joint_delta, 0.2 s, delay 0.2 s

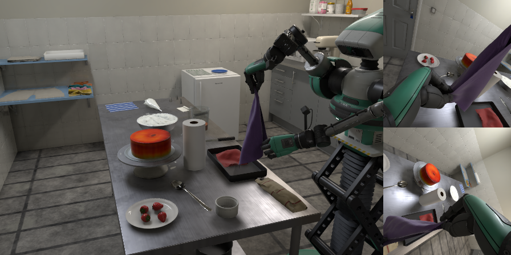R joints 133 0 -115 66 98 -113 88, 493 -56 1291, -20 -29 -94, 68 -73 8, 0, tips 15 40 125, 24 50 126, 4 47 126, -12 47 121, -28 49 109. L joints 123 43 -145 123 154 25 23, 468 13 1084, 8 -86 -50, -100 -9 0, 0, tips 14 -40 125, 21 -49 125, 5 -48 126, -13 -47 122, -28 -49 109. Torso joints 351. Base. Camera 1100 1073 1594, -28 -90 -34, -95 30 -1

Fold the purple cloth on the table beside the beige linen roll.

R493511507496515495521500t503519493i496488495m500495497r500501501l500501500 L487538521480442422505500t503479492i499511496m500505497r500500500l500499500
